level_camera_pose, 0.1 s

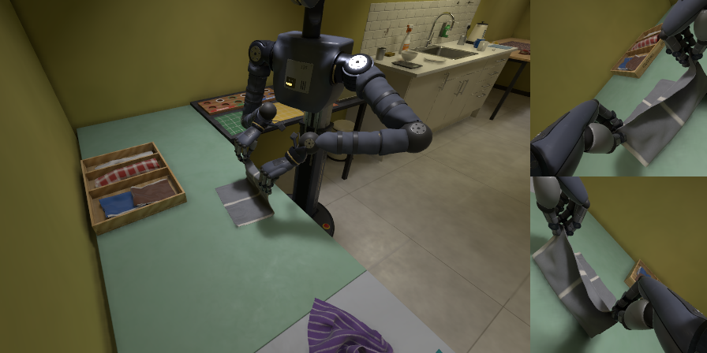R -73 612 902, -16 98 -7, -68 -16 -71, 0, tips 12 43 125, 17 52 126, 4 51 126, -13 47 122, -27 49 110. L 19 604 716, -16 98 -8, 97 17 19, 0, tips 16 -43 124, 22 -56 126, 4 -51 125, -12 -47 121, -28 -49 110. Base. Camera 732, 1 61 79, 100 -2 0
R482653476484598493432484429000t500500500i500500500m500500500r500500500l500500500 L505651429484598492597517519000t500500500i500500500m500500500r500500500l500500500 B500500500

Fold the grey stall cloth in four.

R482653475486599494432486428000t506524490i502485493m501493496l500501500 L504651429486599493597515520001t500490496i499507497m500504498
